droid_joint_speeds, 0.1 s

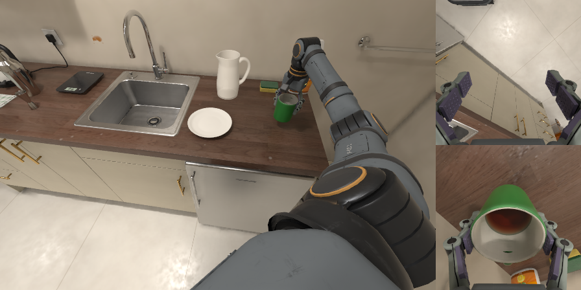R joints 28 65 64 55 -104 55, 437 -641 103, 0 0 -100, 98 18 0, 76. L joints -1 136 118 132 -70 21, 403 336 257, 0 0 -100, 0 100 0, 106. Torso joints 754. Camera 116 -48 574, 52 -39 -76, -60 -80 0

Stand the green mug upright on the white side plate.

[0.28, -0.25, -0.09, -0.31, -0.13, 0.06, 0.40, 0.00, 0.01, 0.00, 0.00, 0.00, 0.00, 0.00, 0.000]
